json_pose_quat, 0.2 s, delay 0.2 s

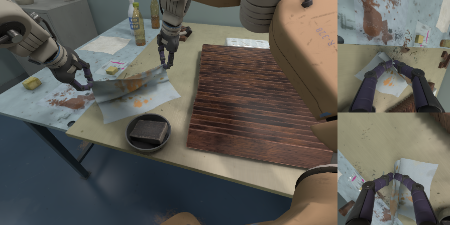R 618 -294 878, 34 0 -94, -94 0 -34, 0, tips 0 -7 146, 0 7 146. L 617 -14 886, 47 -29 -84, 68 -49 55, 0, tips 0 5 146, 0 -7 148. Camera 120 -40 1178, 61 -34 -72, -48 -88 0
{"right": {"position": [0.618, -0.294, 0.878], "rotation": [0.123, -0.696, 0.696, -0.122], "gripper": 0.000, "thumb": [0.000, -0.007, 0.146], "index": [0.000, 0.007, 0.146]}, "left": {"position": [0.617, -0.014, 0.886], "rotation": [0.245, 0.850, 0.442, 0.147], "gripper": 0.000, "thumb": [0.000, 0.005, 0.146], "index": [0.000, -0.007, 0.148]}}

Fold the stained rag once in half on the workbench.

{"right": {"position": [0.584, -0.299, 0.863], "rotation": [0.088, -0.702, 0.702, -0.086], "thumb": [0.000, 0.027, 0.122], "index": [0.000, -0.039, 0.109]}, "left": {"position": [0.578, -0.018, 0.868], "rotation": [0.200, 0.869, 0.436, 0.123], "thumb": [0.000, -0.029, 0.122], "index": [0.000, 0.041, 0.106]}}
